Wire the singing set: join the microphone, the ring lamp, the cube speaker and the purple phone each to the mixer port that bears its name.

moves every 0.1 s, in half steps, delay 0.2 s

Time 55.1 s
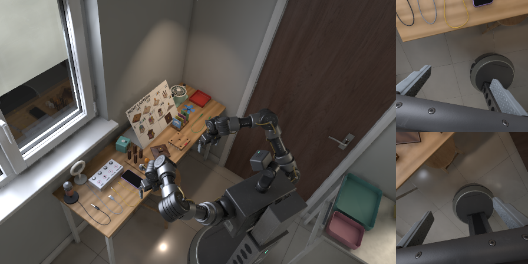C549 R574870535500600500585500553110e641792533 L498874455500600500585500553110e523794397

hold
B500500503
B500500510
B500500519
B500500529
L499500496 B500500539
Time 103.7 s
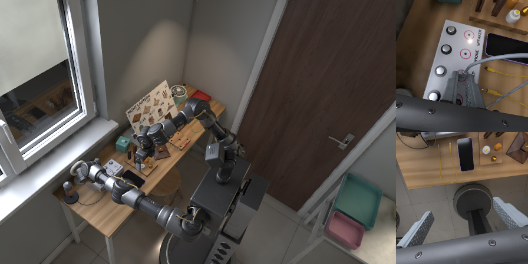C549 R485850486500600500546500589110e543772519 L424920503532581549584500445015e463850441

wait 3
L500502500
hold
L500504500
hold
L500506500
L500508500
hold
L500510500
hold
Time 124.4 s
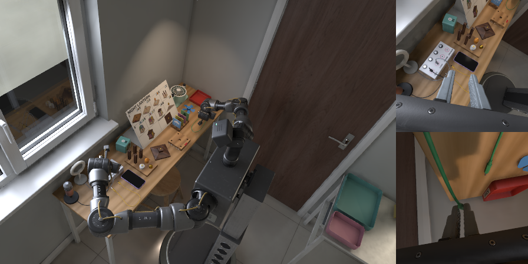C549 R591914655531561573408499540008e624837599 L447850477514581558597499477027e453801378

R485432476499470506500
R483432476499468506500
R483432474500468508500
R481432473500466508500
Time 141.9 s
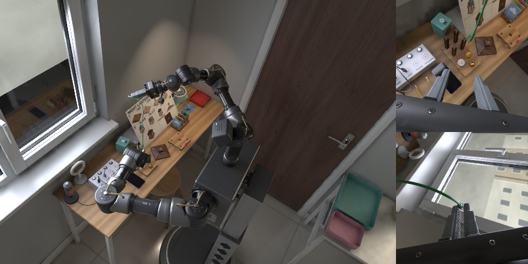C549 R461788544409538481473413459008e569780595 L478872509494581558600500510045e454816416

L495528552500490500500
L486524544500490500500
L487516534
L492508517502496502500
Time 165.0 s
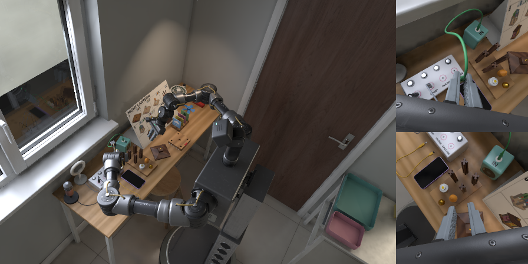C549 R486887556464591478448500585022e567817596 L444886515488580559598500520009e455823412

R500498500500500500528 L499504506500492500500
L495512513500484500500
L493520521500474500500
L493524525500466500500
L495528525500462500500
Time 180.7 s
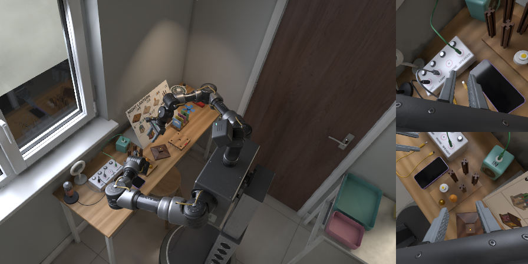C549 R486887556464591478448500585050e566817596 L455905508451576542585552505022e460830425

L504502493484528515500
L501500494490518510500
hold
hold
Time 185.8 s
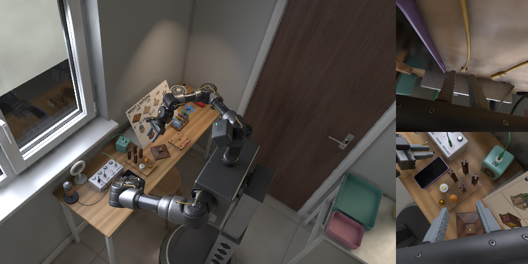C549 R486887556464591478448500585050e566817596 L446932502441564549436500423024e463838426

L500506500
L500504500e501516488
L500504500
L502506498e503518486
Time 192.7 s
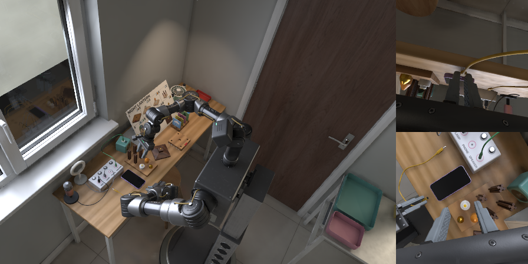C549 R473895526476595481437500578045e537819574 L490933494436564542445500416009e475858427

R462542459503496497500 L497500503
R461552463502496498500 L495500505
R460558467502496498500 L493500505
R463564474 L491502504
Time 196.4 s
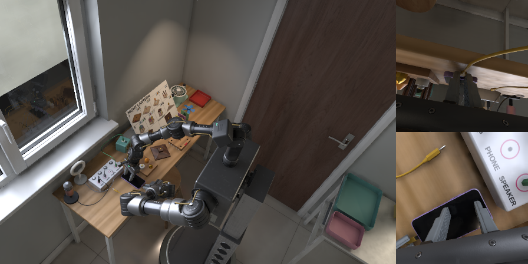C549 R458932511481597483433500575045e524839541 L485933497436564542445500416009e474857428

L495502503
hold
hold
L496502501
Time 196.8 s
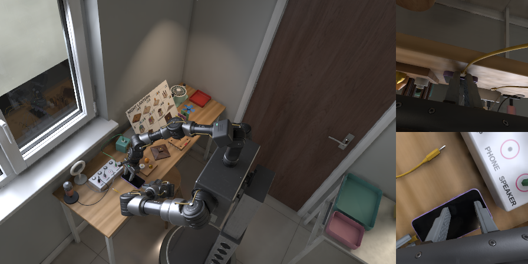C549 R458932511481597483433500575045e524839541 L485933497435564542445500416009e474856428

hold
L493502503
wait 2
L498502500
hold
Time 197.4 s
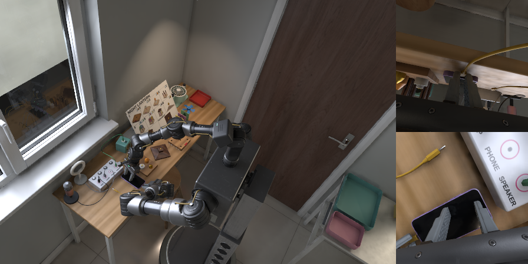C549 R458932511481597483433500575045e524839541 L484933497436564542445500416009e474856428

hold
hold
hold
hold
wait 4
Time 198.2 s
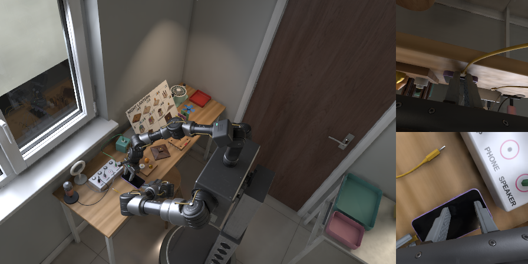C549 R458932511481597483433500575045e524839541 L484933497436564542445500416009e474856428

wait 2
L498502502
L497500503
L495500503
L495500505
L493500505
R502512498 L492500507
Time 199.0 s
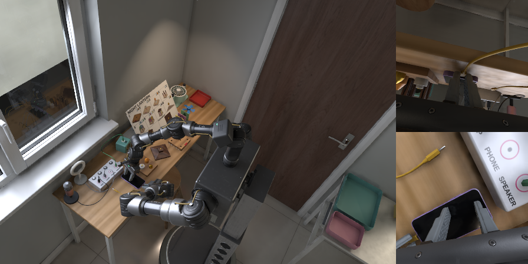C549 R458932511480597483433500575045e524839541 L484933497436564542445500416009e474856428

L490500506
L490500506
L490500506
R504514499 L488500508
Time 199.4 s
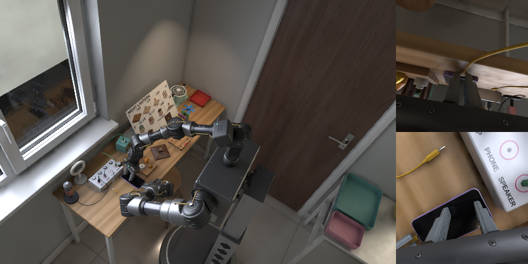C549 R458932511480597483433500575045e524839541 L484933498436564542445500416009e474857427

hold
L489500506
L486500507
hold
L486502507
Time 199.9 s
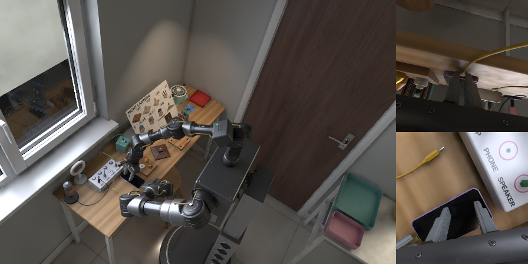C549 R458932511480596483433499575044e524839542 L484933498436565542445500416009e474856427

L486502507
hold
L486500507
hold
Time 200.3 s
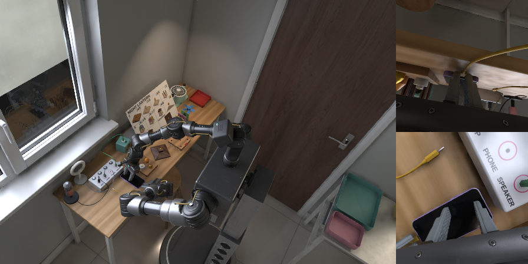C549 R457932511480596483434499575044e524839542 L483933498436565542445500416009e474857427

hold
R507516497 L487500505
R507522497
R507524497
R507526497
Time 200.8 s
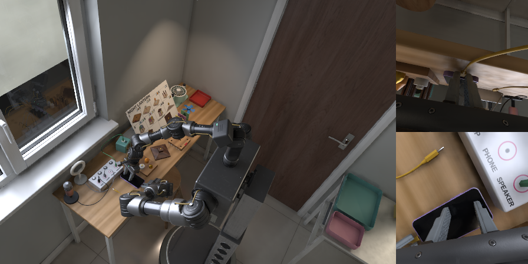C549 R457932511480596483434499575044e524839541 L483933499436565542445500417009e474856427

hold
hold
R507528497
hold
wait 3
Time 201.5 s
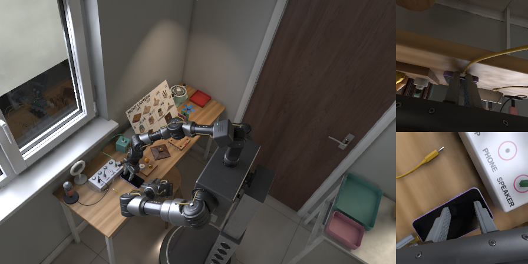C549 R457932511480596483434500575044e524839541 L483933499436564542445500416009e474856427

L487500505502498502500
hold
L486500507502496502500
L484500507
L484500509502494502500
L482500508
L482500508
L479500510
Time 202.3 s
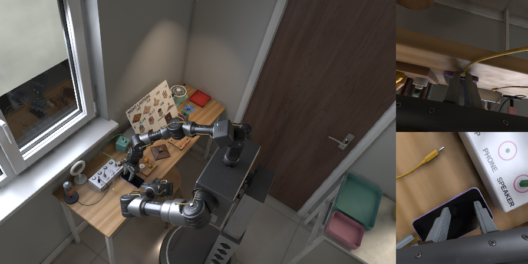C549 R457932511480596483434499575044e524839541 L483933499435565540447500415009e475858427

hold
L477500509
L477500509
hold
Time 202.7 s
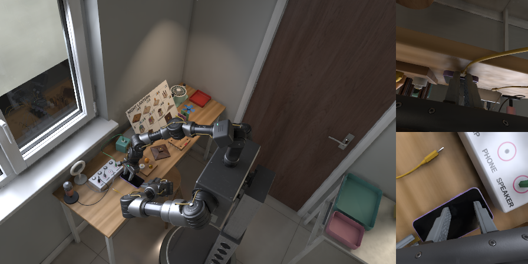C549 R457932511480596483433499575044e523839541 L483933499435565540447500415009e475858427

L496500499500500502500
hold
hold
hold
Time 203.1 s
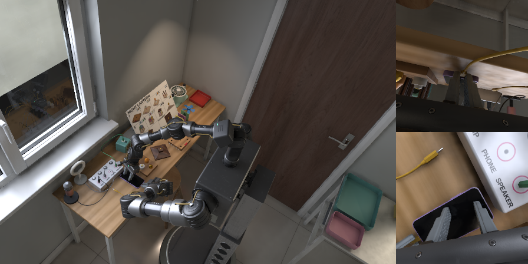C549 R457932511480596483434500575044e524839541 L482933499435565540447500415009e474858427

hold
hold
L494500501502498500500
L493500503
hold
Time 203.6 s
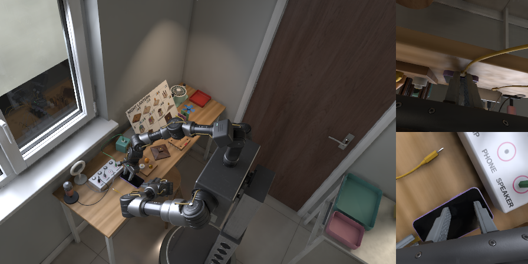C549 R457932511480596483434500575044e524839541 L482933499435564540447500415009e474858427

L491502504
L489502504
L489502506
L487502505
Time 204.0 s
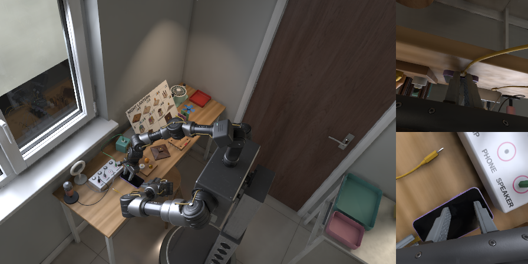C549 R457932511480596483434499575044e524839541 L482933499435564540447500415009e474858427

L486502507
L484502507
L484502509
L481502510
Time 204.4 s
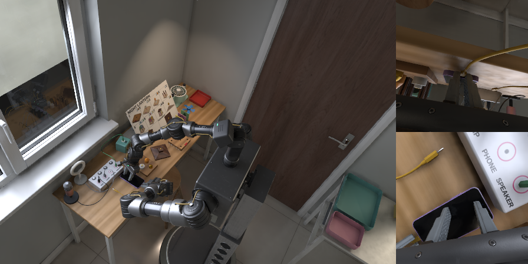C549 R457932511480596483434499575044e524839541 L482933499435565540447500415009e474858427

hold
L479500510
L477500511
hold
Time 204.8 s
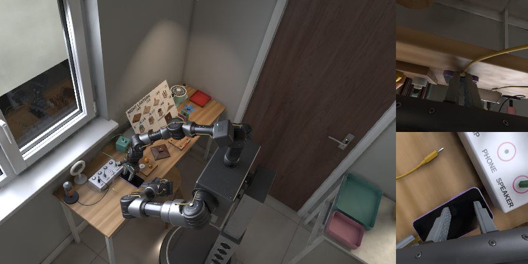C549 R457932511479596483434499575044e524839541 L482933499436565540447500415009e474858426

L477502511
L475502511
R511530494
L477502509
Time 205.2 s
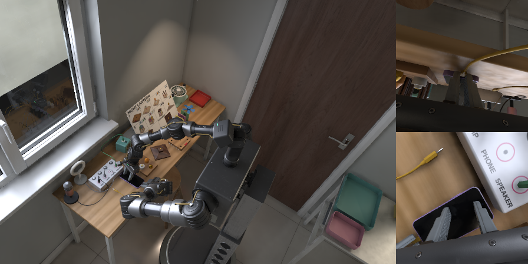C549 R457932511479596483434499575043e524839541 L481933500436565540447500415009e474858427

hold
hold
hold
L480500508
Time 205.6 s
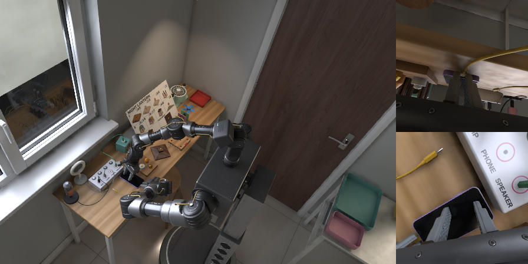C549 R457932511479596483434499575043e524839541 L481933500436565540447500415009e474858426

L485500505
L489500502
L492500500
L496500499
L498502498
L498502498500500502500
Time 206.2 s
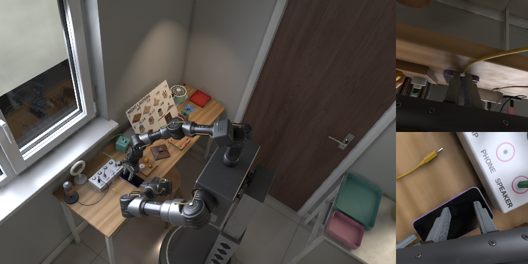C549 R457932511479596482434499575044e524839541 L481933500435564541447501415009e474857427

R511528496 L500502498
hold
hold
hold
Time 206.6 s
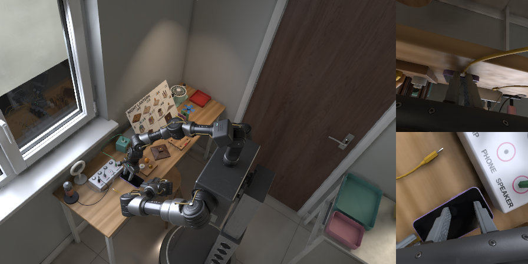C549 R457932511480596483434500575044e524839541 L482933500434564541447500415009e474857428

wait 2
R506508499 L498502500500500500515
R504488501
R505458503500498500500
R509430506498500502500 L500500498
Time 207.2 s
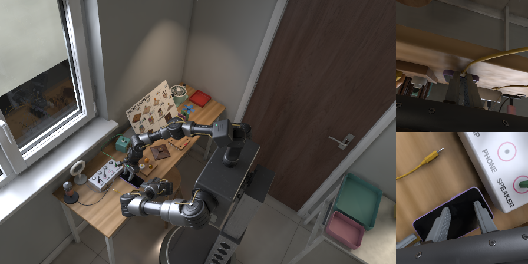C549 R458932511480597483434500575045e524839542 L482933499434563541447500415009e474857428

R522418513495500505500 L510484494
R533418519494502507500 L512472490
R533424528492502509500 L490462488
R530432533492502509500 L465462484
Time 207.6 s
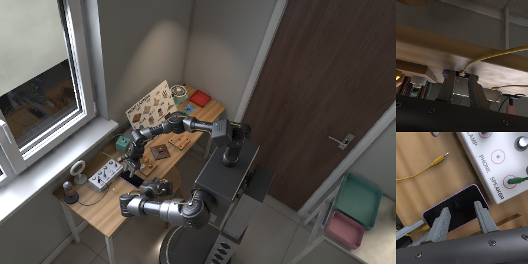C549 R460919513478596481434500575045e528833555 L482931499434564541447500415024e474857426

R526438542492502509500e545470575 L442472477
R528442551492500507500 L435488472
R530448560490500506500 L430498466500498500500
R531452564490502508500 L430500464
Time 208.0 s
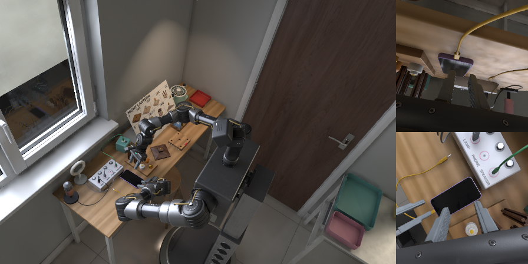C549 R466905520472593477435499576045e536827571 L475925495434564541447500415024e468852419

R530458568492502509500 L432500465498498498500e471466463
R530462568492502509500 L431500467
R530468570492502509500 L432504475
R528474569492502509500 L434506486
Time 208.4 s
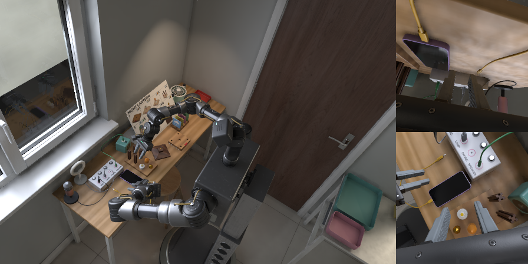C549 R473895535466590472436500577045e549824584 L460925487435565539448500414024e462844413

R526480571492500509500 L438512495
R523486564492500507500 L444518502
R517490553494502507500 L454520506
R512494537495502505500e533492519 L466516507
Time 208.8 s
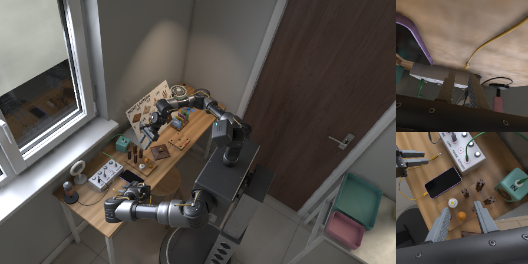C549 R477891547461586468436500577045e562823593 L448927486435565539448500414024e460839412

R506496520 L483510502
L494504501
hold
hold
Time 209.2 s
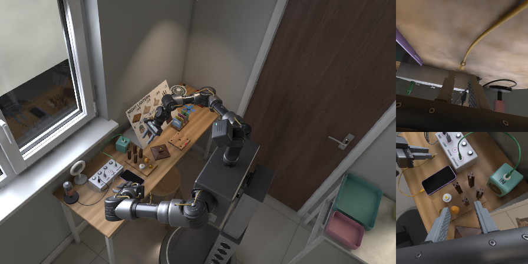C549 R480890553459584466437501578045e567822595 L442929487435565539448500414024e460839413

hold
L500502500500498500500
L502506500500496500500
L502510502500494500500
L502512502500494502500
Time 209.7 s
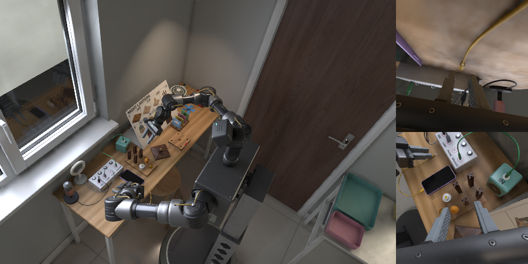C549 R480890553459584466437501578045e566822595 L442930487434565539449500414024e460840413

L500512502
L502510502500498500500
L502506502
L502504502
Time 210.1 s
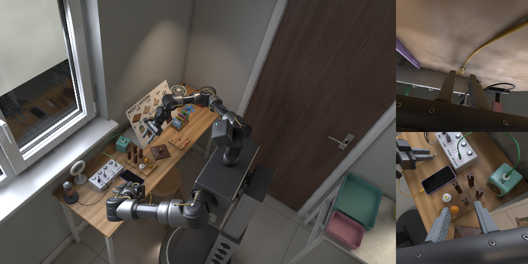C549 R480890553459584466437501578045e566822595 L442932487433564537452499412024e462843414

L500504500
L500504500
hold
L500502500
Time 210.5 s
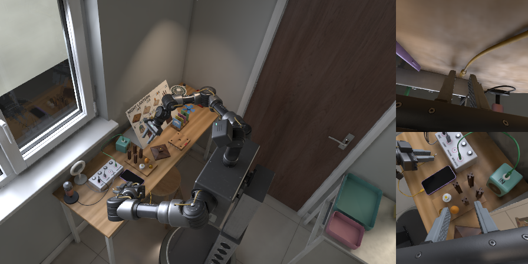C549 R480890553459584466437501578045e566822595 L443933488433564537452500412024e462843415

hold
L500504498
hold
L500502500
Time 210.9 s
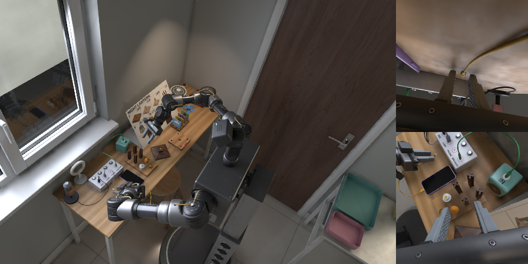C549 R480890553459584466437501578045e566822595 L443933488433564537452500412024e462844415

L500502500
L500504500
L500500500
hold
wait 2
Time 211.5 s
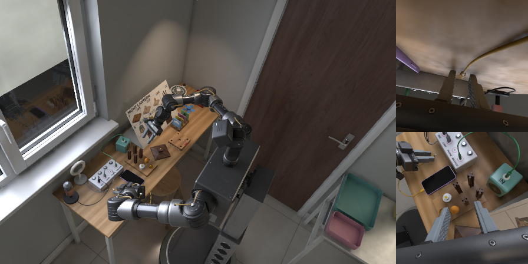C549 R480890553459584466437501578045e566822595 L443934487433564537452500412024e462844415

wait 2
L500500500500500500492
hold
L500498500
hold
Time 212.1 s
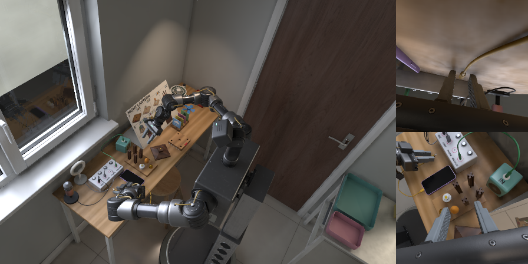C549 R480890553459584466437501578045e566822595 L443934488433564537452500412016e462844415

hold
L498500500500498500492
hold
L500500500
hold
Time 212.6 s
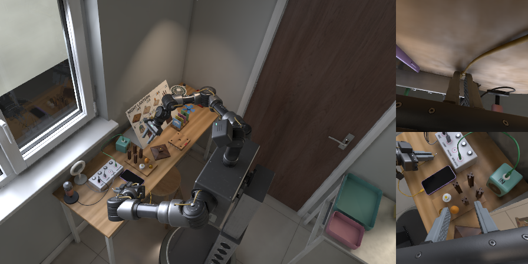C549 R480890553459584466437501578045e566822595 L442933488433564536453500412009e462844415

L502500500500502500495
L502500500500502500495
hold
L500500500
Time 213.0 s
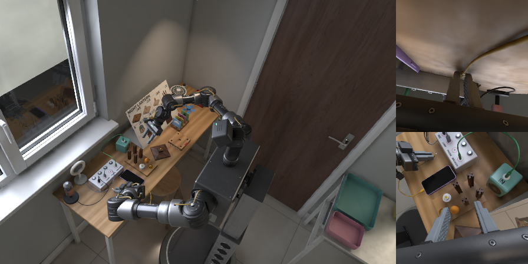C549 R480890553459584466437501578045e566822595 L443934488433564536452500412009e462844415

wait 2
L505490497507494497500
L510480494513486495500
L510474492518480492500
L511474494523476489500
L511476496525474487500
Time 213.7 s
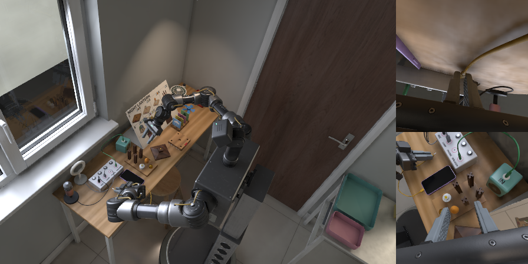C549 R480890553459584466437501578045e566822595 L444931487432564536457506410009e462844412

L510478500525474487500
L510482502523472487500
L511482506524472485500
L511486506524472485500
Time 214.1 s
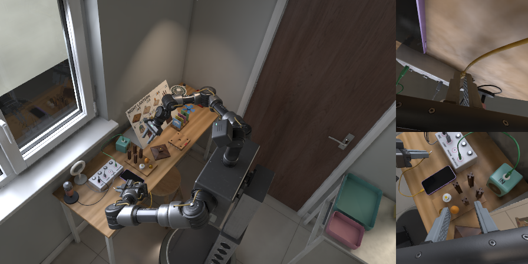C549 R480890553459584466437501578045e566822595 L446926486432564535475524406009e463849406

L510486508524472485500
L510488508523472487500
L510488508523472487500
L509488508523472487500
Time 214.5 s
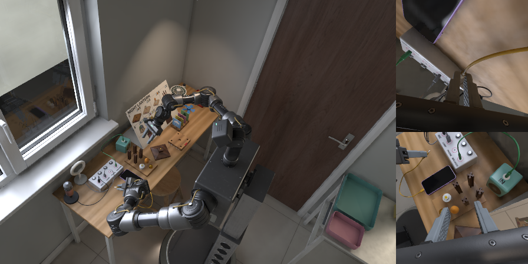C549 R480890553459584466437501578045e566822595 L448924488432566532497541409009e467856402

L509488508524472485500
L507490508525472487500
L507490508525472487500
L504490509523472487500
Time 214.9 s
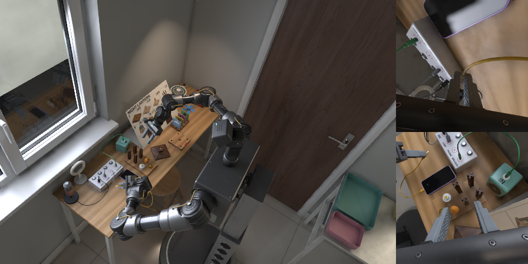C549 R480890553459584466437501578045e566822595 L450921489433568529521556420009e472863400

L506492510523472487500
L506492510523470489500
L506490510523470491500
L504492509523470489500
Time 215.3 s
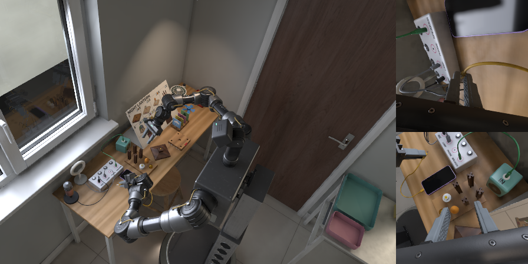C549 R480890553459584466437501578045e566822595 L451920491434569528539564433009e476868401

L504492511525470489500
L504494509523470491500
L504492509523470491500
L504492509523470491500
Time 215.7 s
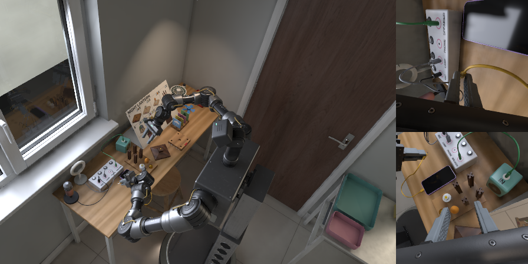C549 R480890553459584466437501578045e566822595 L451918493434570525556569454009e479871403

L504494509523470491500
L504494509523470491500
L506494510523470491500
L504494509524470491500
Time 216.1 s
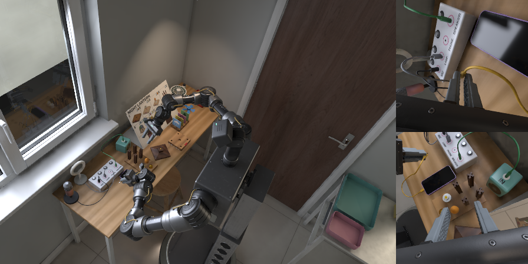C549 R480890553459584466437501578045e566822595 L452917495433571522568570478009e481873406

L502496509524468493500
L502496511523468491500
L502496511523470491500
L502496511523470491500
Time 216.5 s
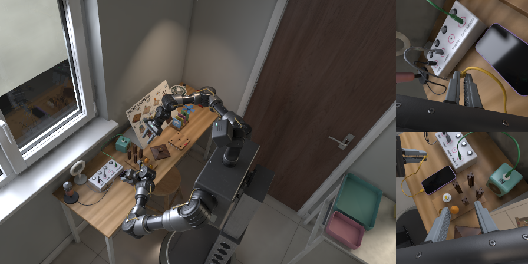C549 R480890553459584466437501578045e566822595 L453916497433572519574567508009e483873409

L501496513522468492500
L499496514522468492500
L497496514522468492500
L497496514522468492500
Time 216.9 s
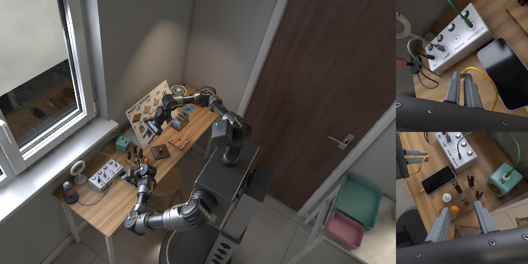C549 R480890553459584466437501578045e566822595 L453915499434573516574560531009e485874414

L497498512522468492500
L497498514522470494500
L496498511522468494500
L495496513522468494500
